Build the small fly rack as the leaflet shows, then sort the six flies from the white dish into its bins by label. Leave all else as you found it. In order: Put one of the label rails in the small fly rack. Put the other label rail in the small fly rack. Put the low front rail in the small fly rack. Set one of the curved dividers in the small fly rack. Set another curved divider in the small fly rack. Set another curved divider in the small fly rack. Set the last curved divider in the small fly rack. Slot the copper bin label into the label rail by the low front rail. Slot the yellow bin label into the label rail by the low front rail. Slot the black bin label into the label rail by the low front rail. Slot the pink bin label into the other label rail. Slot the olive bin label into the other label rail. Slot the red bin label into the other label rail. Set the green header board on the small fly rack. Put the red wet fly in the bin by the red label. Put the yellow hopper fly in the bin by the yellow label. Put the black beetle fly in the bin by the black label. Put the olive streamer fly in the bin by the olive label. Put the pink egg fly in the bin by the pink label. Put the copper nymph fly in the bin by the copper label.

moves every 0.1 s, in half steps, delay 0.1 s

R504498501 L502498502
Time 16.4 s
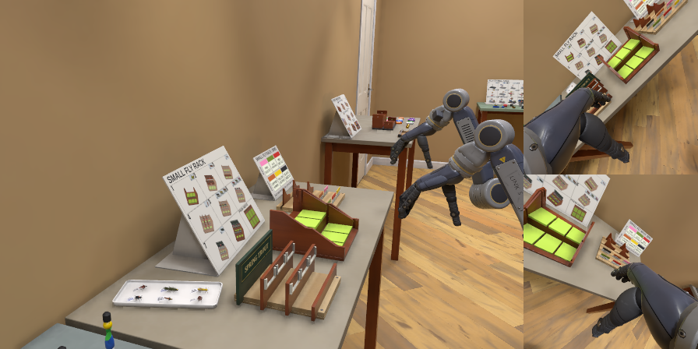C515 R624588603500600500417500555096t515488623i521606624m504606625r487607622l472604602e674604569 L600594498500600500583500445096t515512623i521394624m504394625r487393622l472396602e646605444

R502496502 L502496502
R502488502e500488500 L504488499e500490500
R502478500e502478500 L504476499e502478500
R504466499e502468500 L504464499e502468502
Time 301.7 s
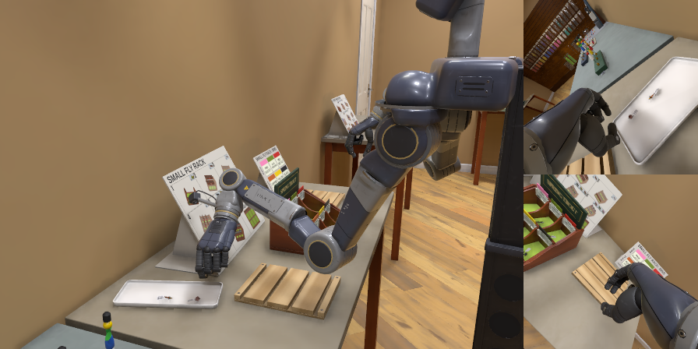C515 R592590649500600500401500512024t515527624i524566625m507566625r490540566l479539559e647587597 L468629490497599487531514594007t518468606i518437608m506456574r490460566l479461560e537603476

L479528488501484502500
L495526494
L500516497501500502500
hold
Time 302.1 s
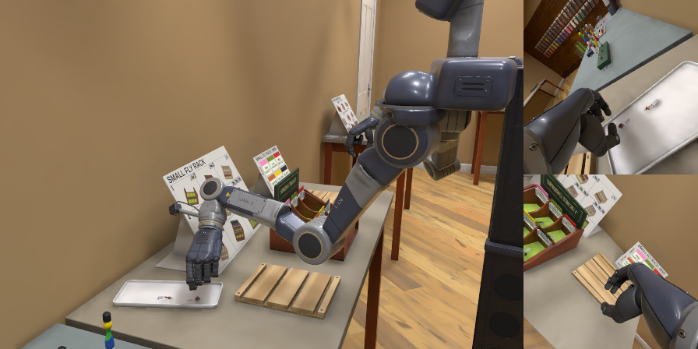C515 R592590649500600500401500512024t515527624i524566625m507566625r490540566l479539559e647587597 L463635488498599486517514598007t518468606i518437608m506456574r490460566l479461560e533600478

L502500499
hold
hold
L500508497500496500500
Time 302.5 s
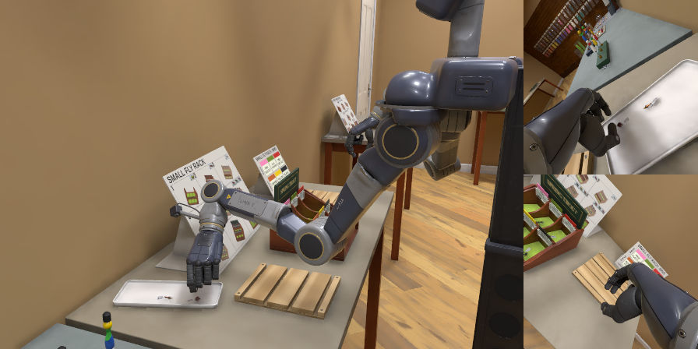C515 R592590649500600500401500512024t515527624i524566625m507566625r490540566l479539559e647587597 L463636488497599487517514598007t518468606i518437608m506456574r490460566l479461560e533600478

L499516498500494500500
L498526501500494500500
L500532500500494500500
L500526497
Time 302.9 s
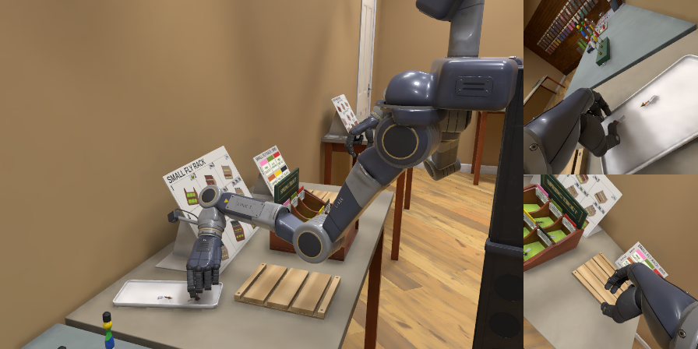C515 R592590649500600500401500512024t515527624i524566625m507566625r490540566l479539559e647587597 L463642488498599486513514598007t518468606i518437608m506456574r490460566l479461560e532599479

L500518497
L501510502
L500504510503500500500
L501502514516500498500t500501501
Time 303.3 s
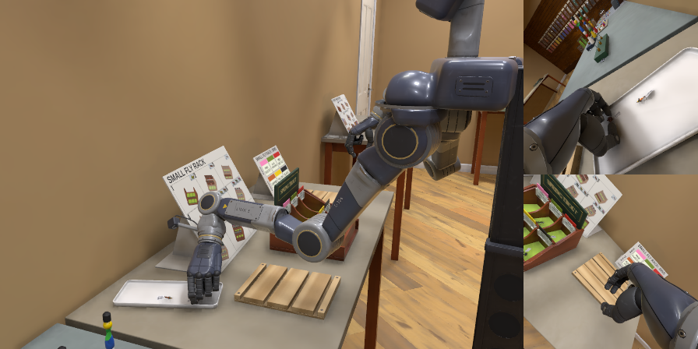C515 R592590649500600500401500512024t515527624i524566625m507566625r490540566l479539559e647587597 L463644489498599486512514598006t518468606i518437608m506456574r490460566l479461560e532599479

L501504514526500495500
L500506507520500497500
hold
L502506499
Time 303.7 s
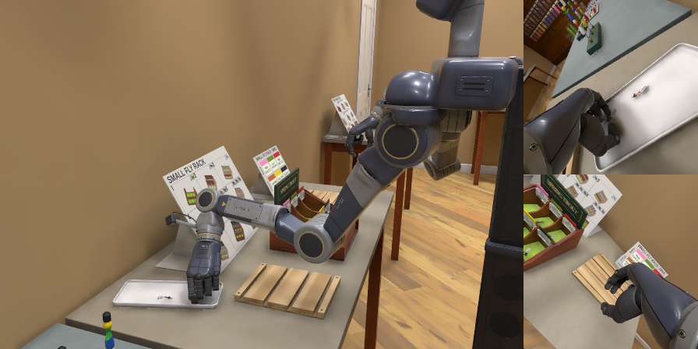C515 R592590649500600500401500512024t515527624i524566625m507566625r490540566l479539559e647586597 L463644492500600500512500599007t518468606i518437607m506456574r490460566l479461560e533600479

hold
Lt500496500i500504500
hold
Lt500496500i500504501
L502506496i501504501
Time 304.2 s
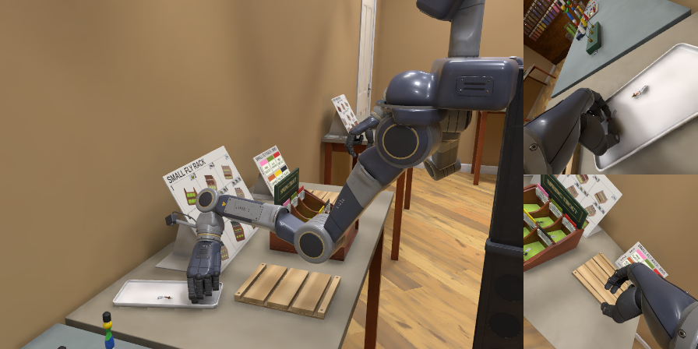C515 R592590649500600500401500512024t515527624i524566625m507566625r490540566l479539559e647587597 L463645492500600500512500599003t518466606i518439607m506456574r490460566l479461560e533600479

Lt500502500i500501500
Lt500500499i500502499m500500498r500500498l500500498
Lt500499498i500501499m500500497r500500497
Lt500497499i500502500m500500497l501500497
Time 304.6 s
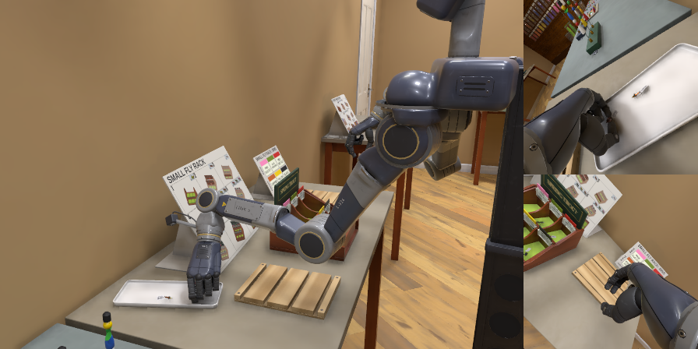C515 R592590649500600500401500512024t515527624i524566625m507566625r490540566l479539559e647587597 L463645492500600500512500599002t518466606i518441606m506456573r490460565l479461559e533600479

Lm500500497r500500497
Lm500500497r500500497l501499497
Lm500500497
Lm500500497r499499498
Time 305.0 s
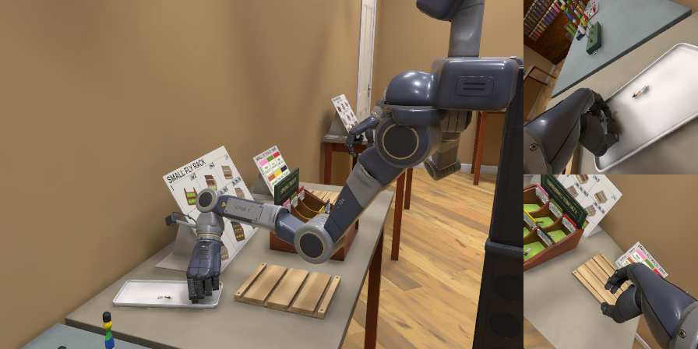C515 R592590649500600500401500512024t515527624i524566625m507566625r490540566l479539559e647586597 L463645492500600500512500599001t517465605i518441606m506456569r491460562l479461556e533600479

Li500502500r499499498l500499498
hold
hold
L502502499
L502498499
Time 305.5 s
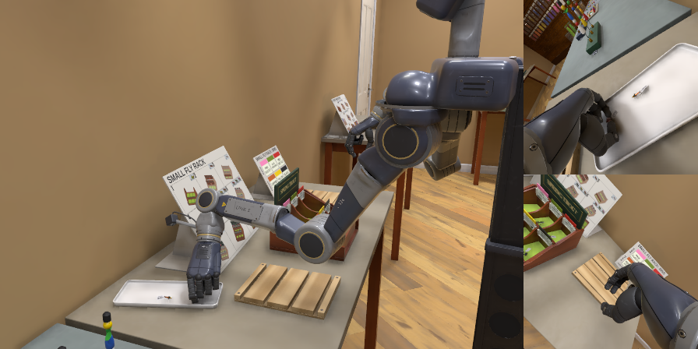C515 R592590649500600500401500512024t515527624i524566625m507566625r490540566l479539559e647586597 L463645492500600500512500599001t517465606i518441606m506456566r490459559l479459553e533600479

L502494496
L502490496t501498499m500499499r500499499
L500490497m500499500r500499500
Lm500500501r500500501l500500501
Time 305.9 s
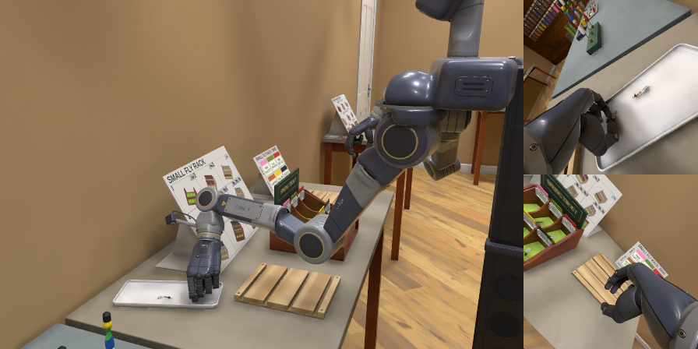C515 R592590649500600500401500512024t515527624i524566625m507566625r490540566l479539559e647587597 L463644492500600500512500599001t518465606i518441607m506456566r490459559l479459553e533600479

Lt500499500
hold
hold
L500492497
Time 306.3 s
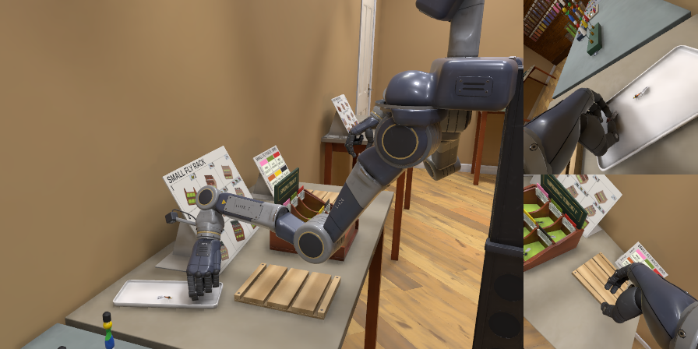C515 R592590649500600500401500512024t515527624i524566625m507566625r490540566l479539559e647586597 L463643492500600500512500599001t518465606i518441607m506456567r490459560l478459554e533600479

L502482496
L500468497
L502456499
L507438502500502500500
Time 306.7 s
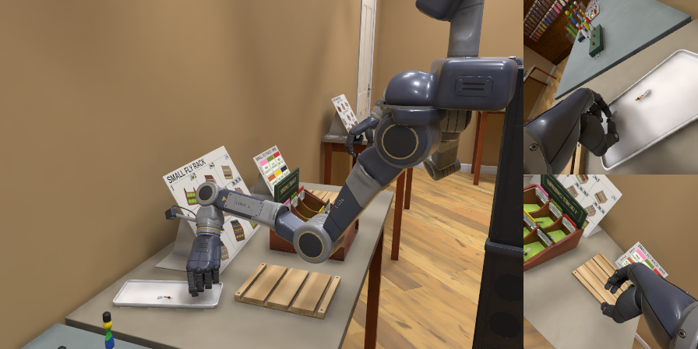C515 R592590649500600500401500512024t515527624i524566625m507566625r490540566l479539559e647587597 L463639492500600500512500599001t518465606i518441607m506456567r490459560l478459554e533599479

L510424507500504500500e506490535
L528428527502510499500e536488568
L551444552503520498500e560490577
L566462565503526498500e571494565
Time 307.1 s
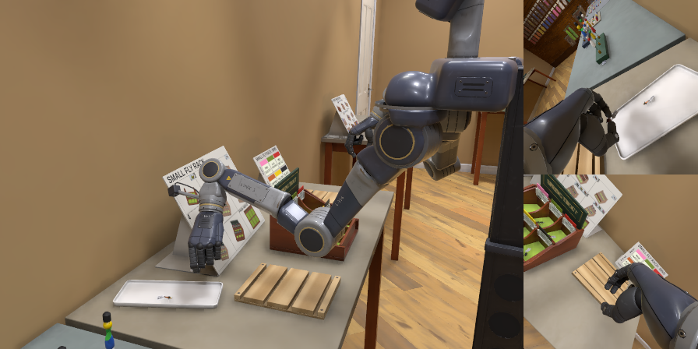C515 R592590649500600500401500512024t515527624i524566625m507566625r490540566l479539559e647586597 L467623497500600501518498598001t518465606i518441607m506456567r490459560l478459554e540597491

L573476571502528496500t500498499i500503499m500500501e570496550
L574484572504528495500e567496540
L574486572505528496500m500500499e564496532
L572488573505528496500t500498500i500502499m500500499e560494527
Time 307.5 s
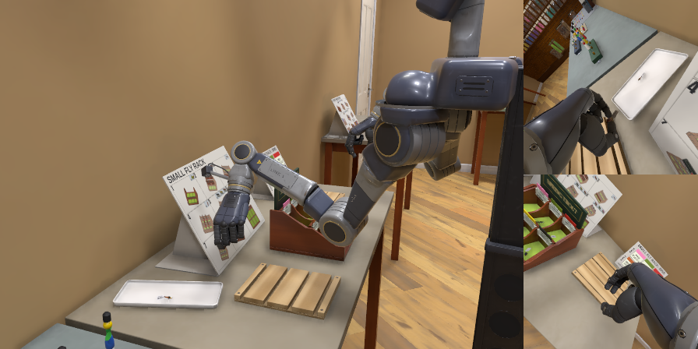C515 R592590649500600500401500512024t515527624i524566625m507566625r490540566l479539559e647587597 L481618512503600504537496593001t518465606i518442607m506456567r490459560l478459554e551597498

L571490575505528496500m501500500e555492524
L571488575505528496500m500500501e550490520
L572486573505528496500e554482525
L571486572505528496500e563474531
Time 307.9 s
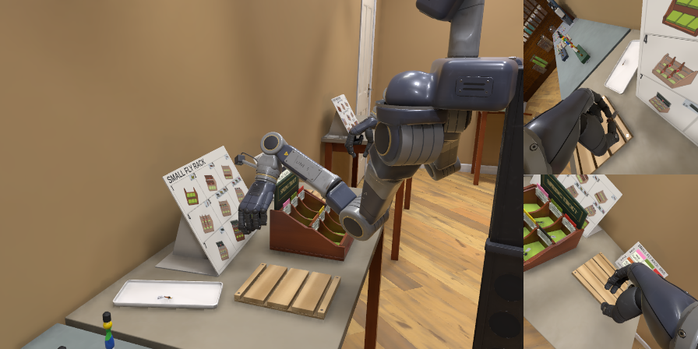C515 R592590649500600500401500512024t515527624i524566625m507566625r490540566l479539559e647587597 L497615529506600506556492583001t518465606i518442607m507456567r490459560l478459554e564596503

L568488571505528496500e568466531
L571488572505528496500e570460530
L575486574505528496500e572454529
L573488575505528496500e569448526
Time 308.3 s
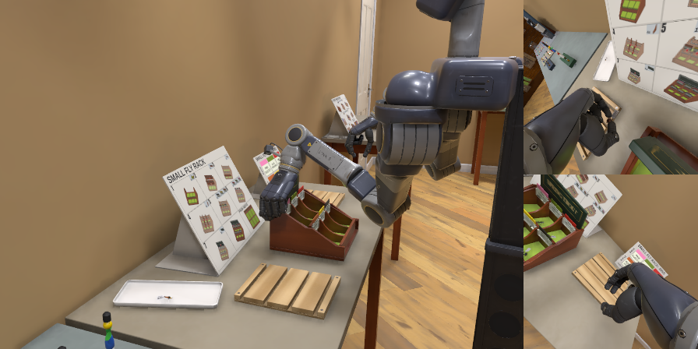C515 R592590649500600500401500512024t515527624i524566625m507566625r490540566l479539559e647586597 L513613545510599507572487568001t518465606i518442607m506456567r490459560l478459554e579589510

L572490576505528496500e553456518
L563500568505524496500e532474509
L551514555504520499500e518490501
L531524532504514499500
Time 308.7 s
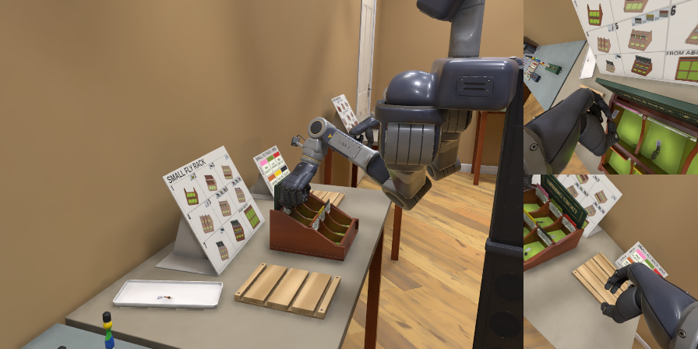C515 R592590649500600500401500512024t515527624i524566625m507566625r490540566l479539559e647587597 L530612564515599508585483550001t518465606i518442607m506456567r490459560l478459554e592580513

L514528509
L503520498
hold
hold
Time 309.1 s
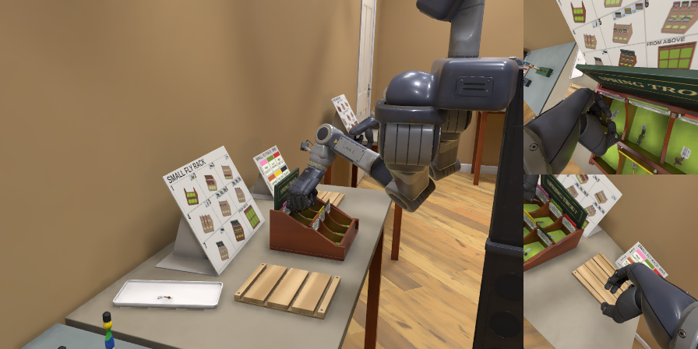C515 R592590649500600500401500512024t515527624i524566625m507566625r490540566l479539559e647587597 L533617567515598508587483546001t518465606i518442607m506456567r490459560l478459554e593581512

L504504492
L506510491
L507520492
L504528495
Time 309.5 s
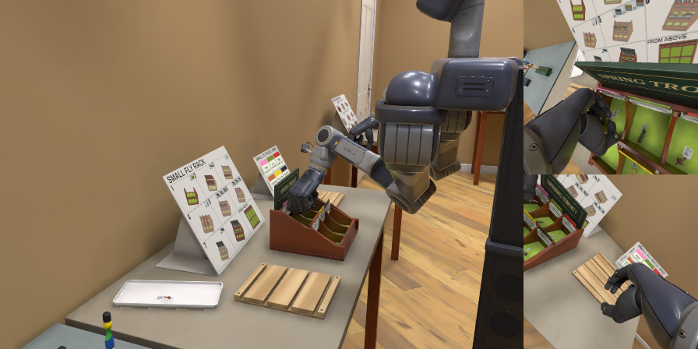C515 R592590649500600500401500512024t515527624i524566625m507566625r490540566l479539559e647587597 L534618566515598509587482546001t518465606i518442607m506456567r490459560l478459554e593583511

L501526494
L501518494t500499499r500500501
L502510496t500499500i500501500r500500501
L502504499t500501500i500499500r500500499
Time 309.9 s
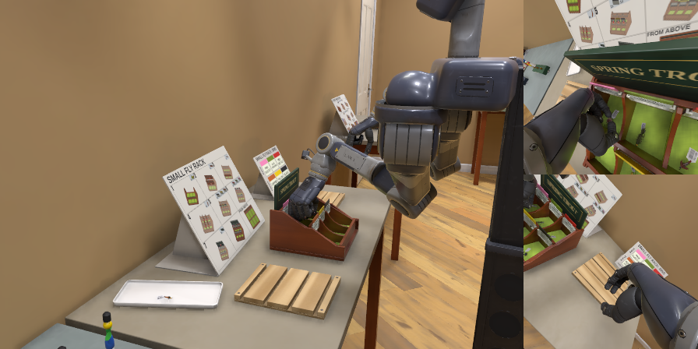C515 R592590649500600500401500512024t515527624i524566625m507566625r490540566l479539559e647587597 L534623566515598509587482546001t518465606i518442607m506456567r490459560l478459554e593585509

Lt500502500i500498500r500500499
Lt500502500
hold
Li500499500m500500503r500500502l500500502
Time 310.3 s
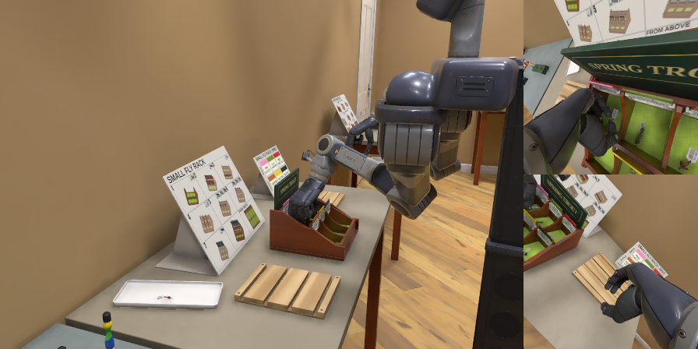C515 R592590649500600500401500512024t515527624i524566625m507566625r490540566l479539559e647587597 L534624566515598509587482546004t518467606i518440608m506456567r490459560l478459554e593585509

Lm500500505r500500503l501502503
Lm500500505r500500503
L502500496m500500502l501501503
L502498496m500500502r500500502l500500502
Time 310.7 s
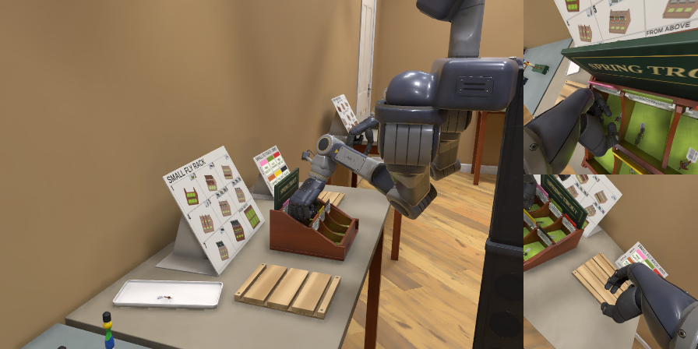C515 R592590649500600500401500512024t515527624i524566625m507566625r490540566l479539559e647587597 L534624566515598509587482546005t518467607i518439608m506456572r490459562l479461557e593585509

L500488497r500500502
L500472497r500500502l500500501
L502450496m500500501
L500434493500502500500t500501500i500499500r500501501
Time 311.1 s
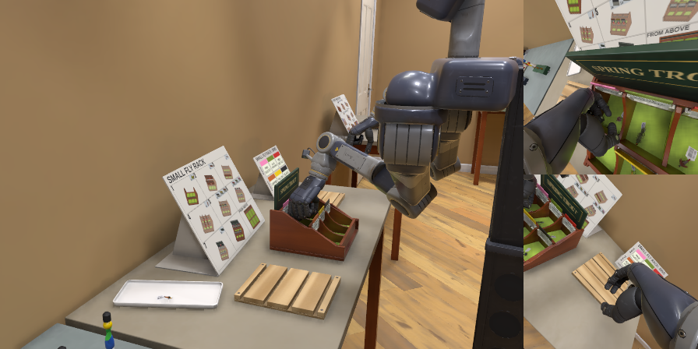C515 R592590649500600500401500512024t515527624i524566625m507566625r490540566l479539559e647587597 L534620566515598508587482546005t518468607i518439608m506457574r490459565l479461559e593583510

L488438471498512501500r500501501e508490504
L478454447498524501500
L473478430500532500500
L470496420501536502500
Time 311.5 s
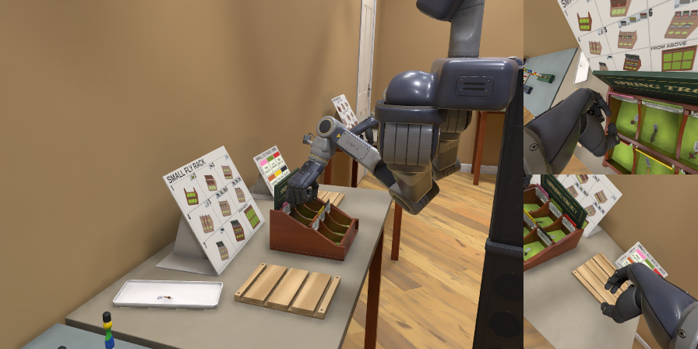C515 R592590650500600500401500512024t515527624i524566625m507566625r490540566l479539559e647587597 L532609560516599507591483538006t518468607i518438608m506457574r490460566l479461559e594583510

L469506418501536502500
L470510420500536500500
L470514420500536500500
L470516420501536502500e487540450
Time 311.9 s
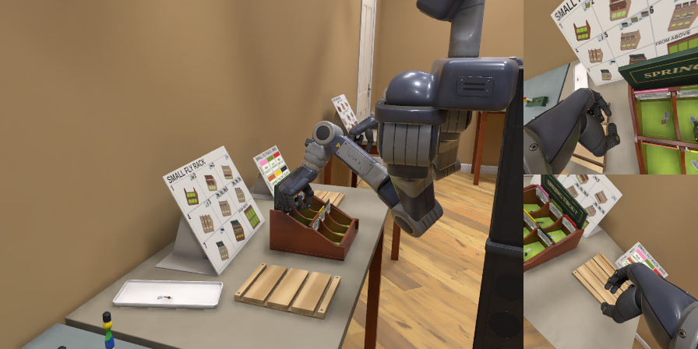C515 R592590649500600500401500512024t515527624i524566625m507566625r490540566l479539559e647587597 L525610543517599503598483512006t518468607i518438608m506457574r490460566l479461559e593594499

L467514422500536503500
L464512425500536503500
L462512429501536502500
L458514434501536502500
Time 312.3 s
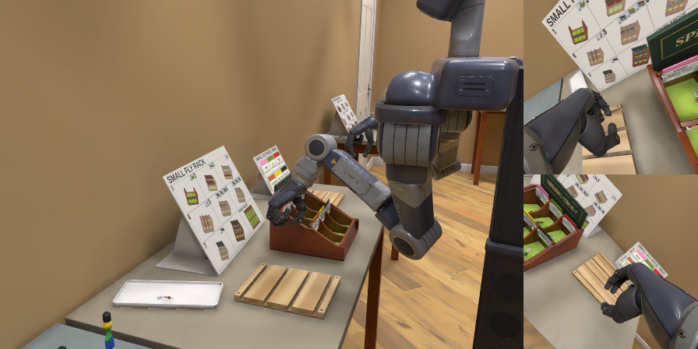C515 R592590649500600500401500512024t515527624i524566625m507566625r490540566l479539559e647587597 L518613526515599499598485484006t518468607i518438608m506457574r490460566l479461559e589603488

L453514438500536500500
L452514439500536500500
L448512444501536502500e462504503
L445512449501536502500e459500516
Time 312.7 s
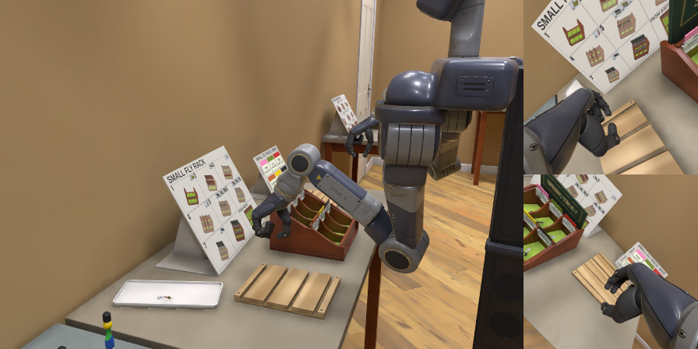C515 R592590649500600500401500512024t515527624i524566625m507566625r490540566l479539559e647587597 L507616512514599495589485458006t518468607i518438608m506457574r490460566l479461559e581607483

L442514456501536502500e449494525
L439516458501536502500e442490529
L435514463501536502500e433484530
L430514467501536502500e423480527
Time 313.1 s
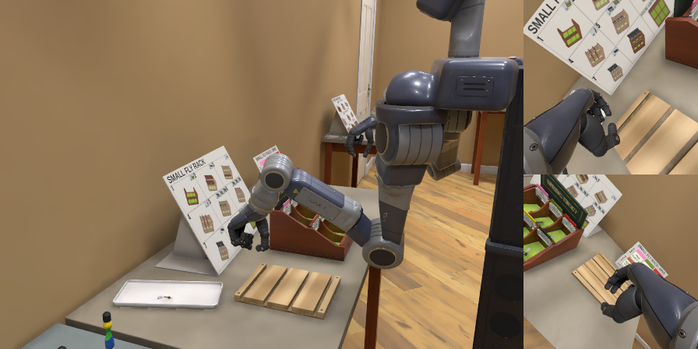C515 R592590649500600500401500512024t515527624i524566625m507566625r490540566l479539559e647587597 L494619502512599492575486435006t518468607i518438608m506457574r490460566l479461559e569606488

L426514471500536503500e417476522
L424512475501536504500
L422512476502536503500
L422512476501534502500
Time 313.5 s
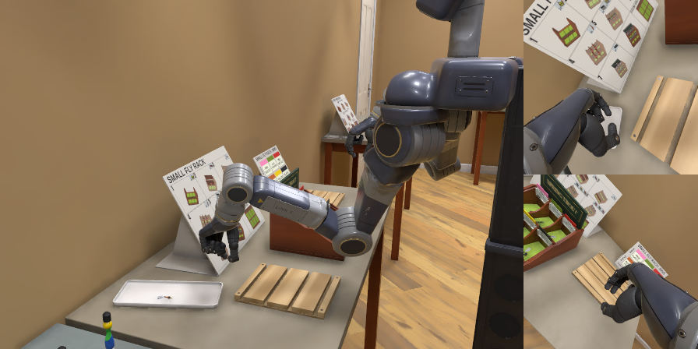C515 R592590649500600500401500512024t515527624i524566625m507566625r490540566l479539559e647587597 L478622496508599490554487417006t518468607i518438608m506457574r490460566l479461559e551601493

L422512479501534502500
L422514479501536504500
L420516480501536504500
L421518481501534502500
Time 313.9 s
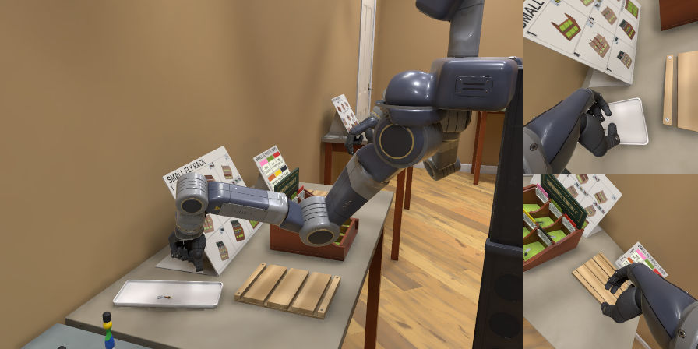C515 R592590649500600500401500512024t515527624i524566625m507566625r490540566l479539559e647587597 L460626492505599489529488405006t518468607i518438608m506457574r490460566l479461559e531593490

L427526482501532502500
L439534485502526503500
L466534491502516503500
L490528497
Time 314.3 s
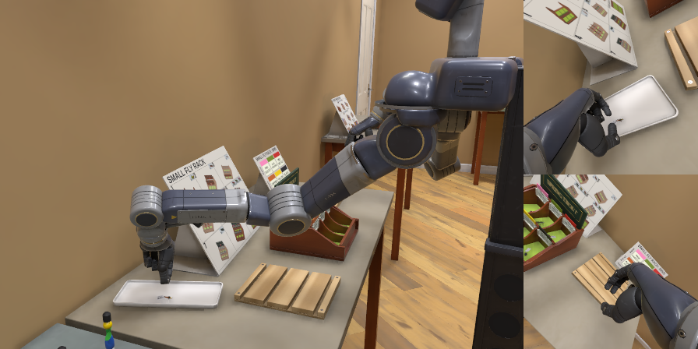C515 R592590649500600500401500512024t515527624i524566625m507566625r490540566l479539559e647587597 L443632488502599489505489401006t518468607i518438608m506457574r490460566l479461559e514583480

L501516502
hold
hold
hold
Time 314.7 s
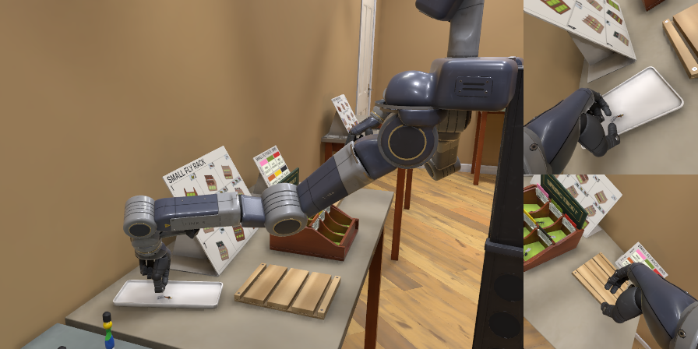C515 R592590649500600500401500512024t515527624i524566625m507566625r490540566l479539559e647587597 L442635488500599489503489401006t518468607i518438608m506457574r490460566l479461559e513582478

hold
L503504500500504500500
L504508505500510500500
L504516509500518500500
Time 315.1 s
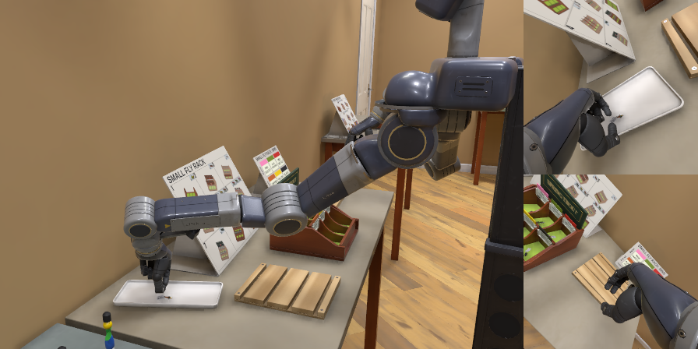C515 R592590649500600500401500512024t515527624i524566625m507566625r490540566l479539559e647587597 L442636489500599489501489401006t518468607i518438608m506457574r490460566l479461559e513583478

L508526511500522500500
L508530507500516500500
L504528502500508500500
L503520500
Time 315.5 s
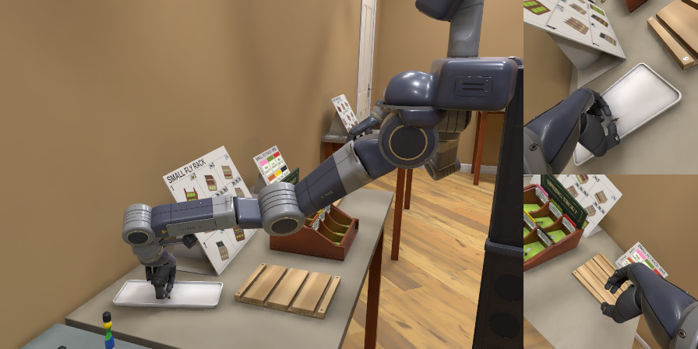C515 R592590649500600500401500512024t515527624i524566625m507566625r490540566l479539559e647587597 L443643491499599489488489401006t518468607i518438608m506457574r490460566l479461559e511581476

L503514500t500496500i500504500
L502508499t500495500i500505500
L502508496
Li500503501
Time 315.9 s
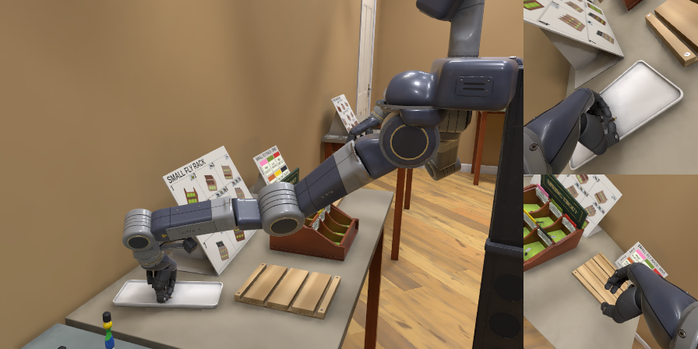C515 R592590649500600500401500512024t515527624i524566625m507566625r490540566l479539559e647587597 L443644492499599489487489401000t518465607i519442607m506457574r490460566l479461559e511581476

Lt500499500i500503502
Lt500499500i500503502
Lt500498500i500503502
Lt500496500i500503501
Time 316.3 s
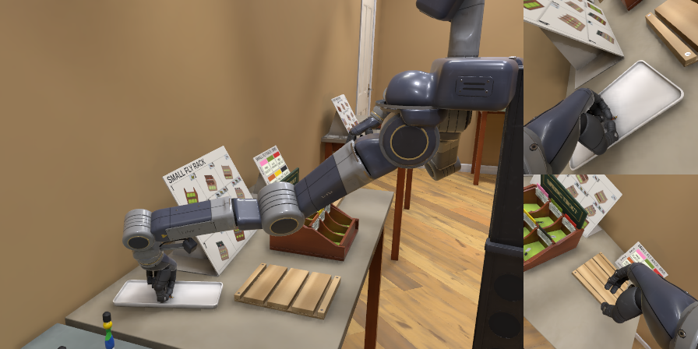C515 R592590649500600500401500512024t515527624i524566625m507566625r490540566l479539559e647587597 L443644492499599489487489401000t518463607i519446607m506457574r490460566l479461559e511581476

Lt500500499i500499501
Lt500497497i500501499m500500498r500500498l500500499
Lm500500497r500500497l501500497
Li500502500m500500497
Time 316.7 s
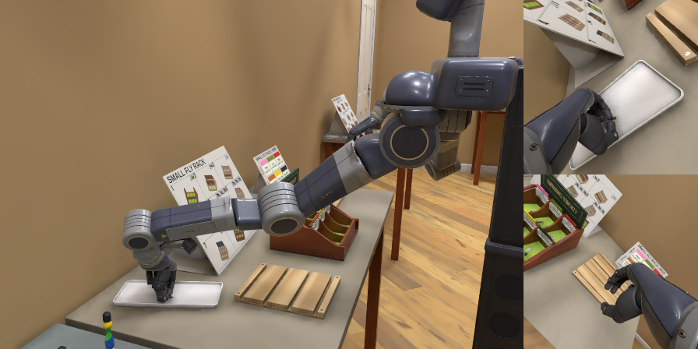C515 R592590649500600500401500512024t515527624i524566625m507566625r490540566l479539559e647587597 L443644492499599489487489401000t518463606i519447606m506457573r490460565l479461559e511581476

L502502496m500500497r500500497l501499497
L502498496t500498499l500500499
L502490496500498500500t500499500i500501500m500500501r500500501
L502480496500494500500t500501500i500499499l500500502
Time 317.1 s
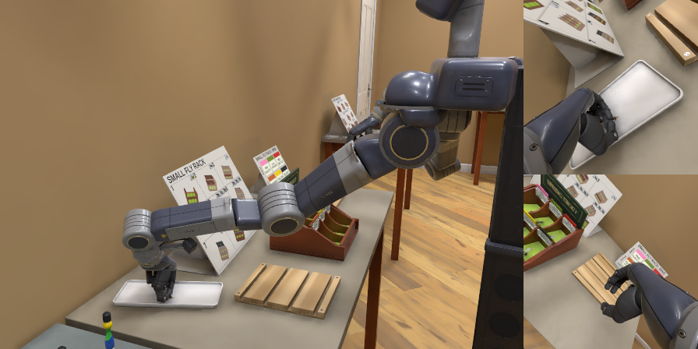C515 R592590649500600500401500512024t515527624i524566625m507566625r490540566l479539559e647587597 L443644491499599489488489401000t517463606i519447607m506456570r490460562l479461556e511581476

L503480498503482500500t500502500i500497499e512506519
L505488496503472500500t500504500i499496499l500500501
L504492495503468500500t500505501i499493501m500500501r500500501l500500501
L501494494503466500500t500504500i499494501m500500502r500500502l500500501
